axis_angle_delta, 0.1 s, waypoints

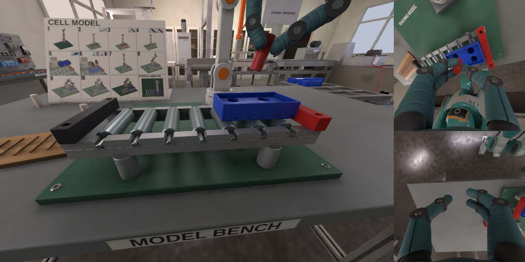R 300 -398 191, 0 0 -100, -16 99 0, 26, tips 0 -22 146, 12 21 147, -12 21 146. L 394 -76 154, -2 29 -96, -35 -90 -27, 4, tips 0 11 144, 12 -10 146, -12 -10 146. Base. Head 3 30. Camera 188 5 137, 87 5 -50, 6 -100 0

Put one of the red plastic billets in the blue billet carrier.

right position: 0.1 0.0 0.0; rotation: 0.69 -0.70 -0.16 0.1; gripper: 2.5; thumb: 0.0 0.0 0.0; index: 0.0 0.0 0.0; middle: 0.0 0.0 0.0
left position: 0.4 -2.0 -0.6; rotation: -0.81 -0.53 -0.24 0.5; gripper: 0.0; thumb: 0.0 -1.4 -0.7; index: 0.0 1.0 -0.4; middle: 0.0 1.1 -0.5
base: 0.0 0.0 0.0
head: 0.0 -0.1
